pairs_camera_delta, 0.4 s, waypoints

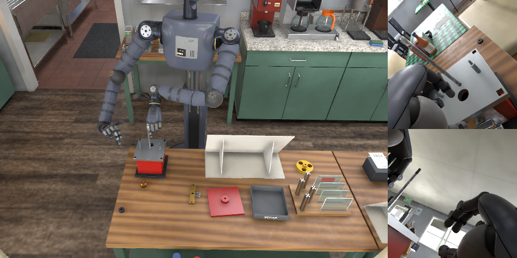R -392 59 1564, 54 71 -45, 15 -61 -78, 26, tips 15 26 124, 24 68 125, 7 67 125, -10 40 66, -21 40 59. L -220 19 1565, 0 86 51, 3 -51 86, 26, tips 15 -18 124, 14 -75 125, 7 -43 74, -10 -40 66, -21 -39 60. Base. Camera 2000, 1 -76 -65

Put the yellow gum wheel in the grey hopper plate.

R: position x=+0 y=+0 z=+0 grip=+1 thumb thumb_x=+0 thumb_y=+0 thumb_z=+0 index index_x=+0 index_y=+0 index_z=+0 middle middle_x=+0 middle_y=+0 middle_z=+0 ring ring_x=+0 ring_y=+1 ring_z=-1 little little_x=+0 little_y=+0 little_z=+0 | L: position x=+43 y=-48 z=-40 rotation rx=-3.9 ry=-1.5 rz=-0.4 grip=+1 thumb thumb_x=+0 thumb_y=+0 thumb_z=+0 index index_x=+0 index_y=+0 index_z=+0 middle middle_x=+0 middle_y=+0 middle_z=+0 ring ring_x=+0 ring_y=+0 ring_z=+0 little little_x=+0 little_y=+0 little_z=+0 | base forward=-1 left=+0 turn_left=+0.0
